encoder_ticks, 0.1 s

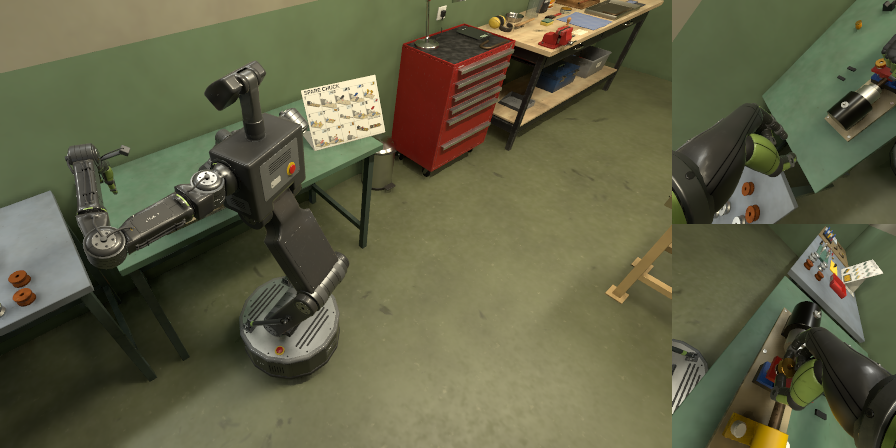R joints 39 32 -56 130 52 -78 6, 327 -11 939, 1 0 -100, 34 94 0, 13, tips 18 27 106, 18 65 108, 7 45 63, -10 43 56, -22 42 51. L joints 104 85 -78 120 99 -74 7, 398 321 1156, 0 0 -100, -87 49 0, 13, tips 15 -27 124, 15 -67 125, 6 -43 74, -10 -40 66, -21 -39 59. Torso joints 469. Base. Camera -753 789 1980, 36 -60 -71, -86 -52 0
2494,2416,1410,3523,2642,1160,2116,13,18,27,106,18,65,108,7,45,63,-10,43,56,-22,42,51,3226,3017,1156,3409,3178,1205,2132,13,15,-27,124,15,-67,125,6,-43,74,-10,-40,66,-21,-39,59,469,0,0,2048

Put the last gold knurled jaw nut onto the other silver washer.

2499,2416,1412,3526,2647,1155,2119,0,19,34,104,19,54,103,7,45,63,-10,43,56,-21,42,51,3227,3016,1157,3411,3178,1204,2133,13,15,-27,124,15,-67,126,6,-43,74,-10,-41,65,-21,-39,59,469,0,0,2048
